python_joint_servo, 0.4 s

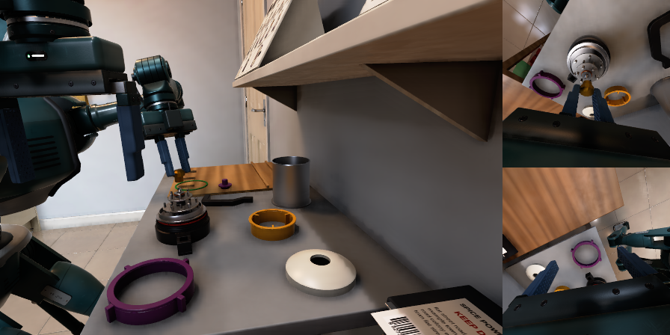R joints 152 77 -119 109 -67 116 136, 331 -394 219, 0 0 -100, -98 21 0, 110. L joints 101 7 -80 96 -88 83 32, 400 -110 143, 18 -29 -94, 86 51 0, 25. Torso joints 264. Base. Camera 466 -706 286, 14 96 -25, 99 -16 -4
right.servo_j([2.657, 1.347, -2.084, 1.902, -1.164, 2.017, 2.368])
right.gripper.move(0.110)
left.servo_j([1.768, 0.114, -1.397, 1.681, -1.538, 1.453, 0.567])
left.gripper.move(0.025)
torso.move(0.264)
base.move(0.000, 0.000, 0.000)

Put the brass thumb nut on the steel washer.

left.servo_j([1.761, 0.111, -1.401, 1.684, -1.545, 1.445, 0.561])
left.gripper.move(0.000)
